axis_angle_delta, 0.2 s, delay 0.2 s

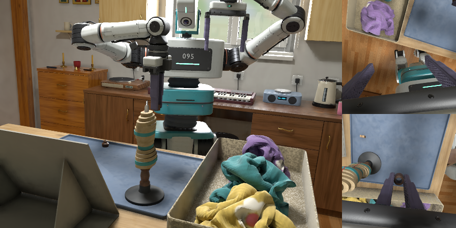R 444 -138 263, -1 0 -100, -90 44 1, 23. L 281 120 455, 0 0 -100, 0 -100 0, 128. Base. Camera 1514 -179 514, -96 8 -25, 7 100 4

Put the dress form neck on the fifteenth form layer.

right position: 6.0 -1.4 6.1; rotation: -0.63 -0.76 -0.18 0.4; gripper: 1.6
left position: 0.0 0.0 0.0; rotation: 0.73 -0.58 -0.36 0.1
base: 0.0 0.0 0.0
